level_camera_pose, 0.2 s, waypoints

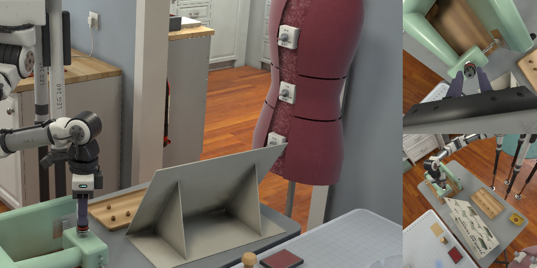R -231 737 1291, -1 100 0, -17 0 99, 32. Base. Camera 901, 3 37 93, 100 -7 0
R442684573499600500483500599032 B500500500

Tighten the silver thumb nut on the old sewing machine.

R442684573499600500483500599028
